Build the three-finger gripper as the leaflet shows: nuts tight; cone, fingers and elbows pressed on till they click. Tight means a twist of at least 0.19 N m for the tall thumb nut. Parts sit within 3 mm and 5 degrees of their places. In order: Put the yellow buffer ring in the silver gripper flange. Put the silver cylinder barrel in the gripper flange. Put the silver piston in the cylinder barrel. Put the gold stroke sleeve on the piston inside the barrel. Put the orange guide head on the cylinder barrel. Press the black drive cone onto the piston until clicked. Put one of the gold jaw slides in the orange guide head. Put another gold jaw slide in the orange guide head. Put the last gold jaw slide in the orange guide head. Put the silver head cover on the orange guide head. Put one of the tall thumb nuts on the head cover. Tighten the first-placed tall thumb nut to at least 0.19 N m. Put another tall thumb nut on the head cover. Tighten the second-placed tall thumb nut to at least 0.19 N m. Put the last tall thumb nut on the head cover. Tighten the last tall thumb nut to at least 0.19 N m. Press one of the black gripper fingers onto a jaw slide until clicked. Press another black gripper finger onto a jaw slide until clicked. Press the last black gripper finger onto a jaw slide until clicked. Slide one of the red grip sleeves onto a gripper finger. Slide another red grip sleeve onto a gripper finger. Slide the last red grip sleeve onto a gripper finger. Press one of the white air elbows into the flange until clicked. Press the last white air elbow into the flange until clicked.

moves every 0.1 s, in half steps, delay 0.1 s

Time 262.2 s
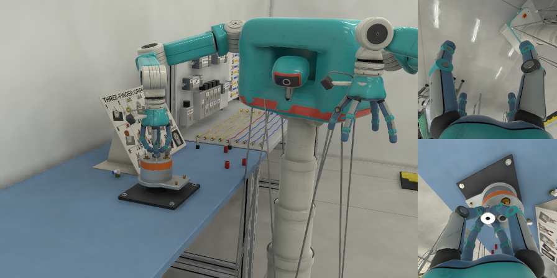C515 R463597562503600502501498600017t500486623i516500622m500516623r486500623e452537633 L588560485500600500429500570126t500573623i573500623m500427623r427500623e658521484

R498498499t499524484i468501476m497466475r534501474
R501498498t499524484i468501476m497466475r534501474
Rt499524484i468501476m497466475r534501474
R503498500t499524484i468501476m497466475r534501474
Rt499524484i468501476m497466475r534501474
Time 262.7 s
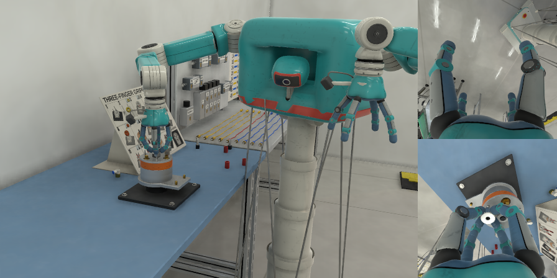C515 R463597562503600502502498600017t500486623i516500622m500516623r486500623e453537632 L588560485500600500429500570126t500573623i573500623m500427623r427500623e658521484

R503498503t499524484i468501476m497466475r534501474
Rt499524484i468501476m497466475r534501474
R500496503t499524484i468501476m497466475r534501474
R497496503t499524484i468501476m497466475r534501473
Rt499524484i468501476m497466475r534501473
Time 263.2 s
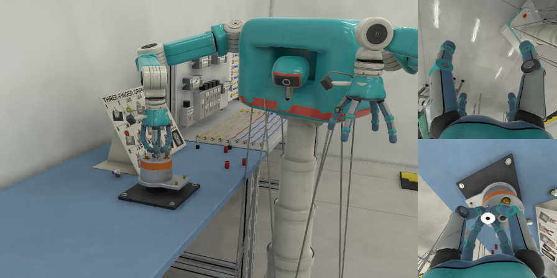C515 R463597562503600502501498600017t500486623i516500622m500516623r486500623e452537633 L588560485500600500429500570126t500573623i573500623m500427623r427500623e658521484

R497496500t499524484i468501476m497466475r534501473
R497496497t499524484i468501476m497466475r534501473
R498496496t499524484i468501476m497466475r535501473
Rt499524484i468501476m497466475r535501473
R501496496t499524484i468501476m497466475r535501473
